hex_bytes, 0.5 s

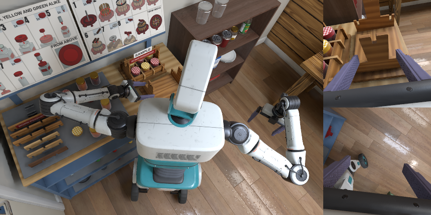R 620 1046 476, 0 100 0, 84 0 -54, 128. L 3 1119 727, 70 55 44, 53 0 -85, 90. Base. Camera 2054, 7 88 48, 100 -8 0

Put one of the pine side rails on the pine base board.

8008008008008008000008078057788008008004BF800800800
